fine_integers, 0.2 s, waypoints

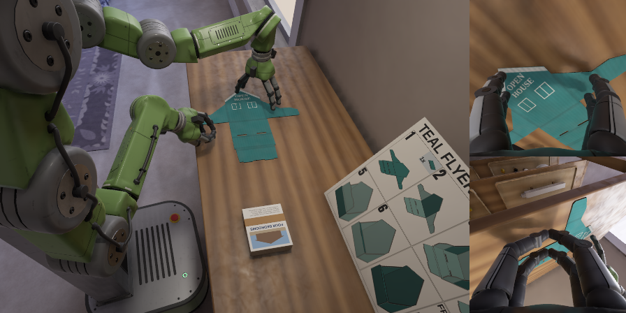R 320 104 775, 57 34 -75, 9 88 47, 0, tips 18 -4 146, 18 7 147, -18 6 147, -18 -5 147. L 528 230 772, 0 0 -100, 61 -79 0, 126, tips 18 74 147, 18 -74 147, -18 -74 147, -18 74 147. Base. Camera 220 -500 1406, 19 60 -78, 96 -28 1
31984,10433,77477,3037,24931,5857,0,1819,-384,14557,1842,664,14717,-1842,559,14680,-1842,-499,14672,52763,22992,77231,-29726,-10142,-27,12610,1842,7442,14654,1842,-7438,14696,-1842,-7416,14653,-1842,7402,14670,0,0,0

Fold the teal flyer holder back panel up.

31951,10450,77728,3043,24924,5859,0,1843,580,14048,1842,-1239,13771,-1842,-1279,13716,-1842,1269,13718,52879,22376,76744,-29735,-10142,-41,12610,1842,7471,14641,1842,-7427,14703,-1842,-7406,14660,-1842,7437,14680,1,1,0
